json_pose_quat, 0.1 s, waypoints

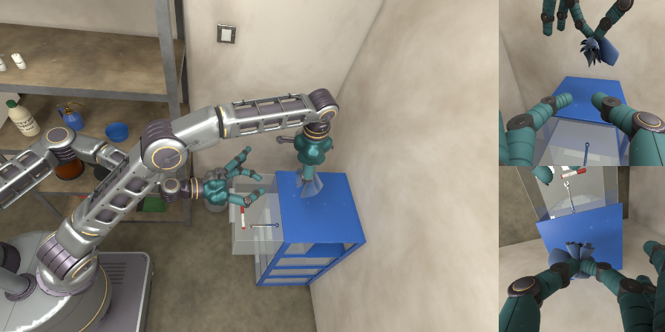R 332 -990 1198, 5 -18 -98, 98 -20 8, 0, tips 0 -19 231, 37 124 232, 0 9 232, -37 124 232. L 330 -814 1082, 17 -98 -12, -98 -17 1, 35, tips 0 33 232, 37 -160 211, 0 -30 235, -37 -164 207. Camera -264 -627 2049, 57 -13 -81, -5 -99 13
{"right": {"position": [0.332, -0.990, 1.198], "rotation": [0.084, 0.773, 0.628, -0.037], "gripper": 0.000, "thumb": [0.000, -0.019, 0.231], "index": [0.037, 0.124, 0.232], "middle": [0.000, 0.009, 0.232], "ring": [-0.037, 0.124, 0.232]}, "left": {"position": [0.330, -0.814, 1.082], "rotation": [0.428, 0.575, -0.480, 0.506], "gripper": 0.035, "thumb": [0.000, 0.033, 0.232], "index": [0.037, -0.160, 0.211], "middle": [0.000, -0.030, 0.235], "ring": [-0.037, -0.164, 0.207]}}

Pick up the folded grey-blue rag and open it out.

{"right": {"position": [0.330, -0.992, 1.192], "rotation": [0.025, 0.641, 0.766, -0.022], "thumb": [0.000, -0.007, 0.226], "index": [0.037, 0.125, 0.232], "middle": [0.000, -0.004, 0.226]}, "left": {"position": [0.329, -0.825, 1.088], "rotation": [0.431, 0.569, -0.477, 0.512], "thumb": [0.000, 0.034, 0.232], "index": [0.037, -0.165, 0.205], "middle": [0.000, -0.030, 0.234], "ring": [-0.037, -0.165, 0.206]}}
